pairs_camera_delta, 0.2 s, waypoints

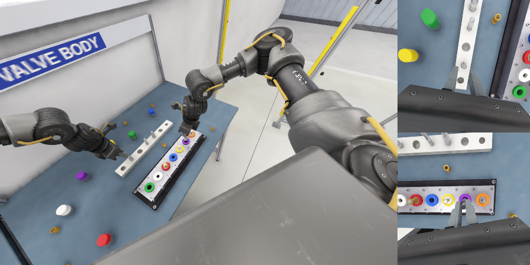R -68 3 661, -26 50 82, 34 -75 57, 11. L -355 99 622, 15 40 90, 82 45 -34, 26. Base. Camera 656, 0 -60 -80

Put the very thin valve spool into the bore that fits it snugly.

R: position x=-1 y=+4 z=+5 rotation rx=+0.0 ry=+0.2 rz=-0.1 grip=-11 | L: position x=+2 y=+4 z=+10 rotation rx=+0.5 ry=+0.4 rz=-0.3 | base forward=+0 left=+0 turn_left=+0.0
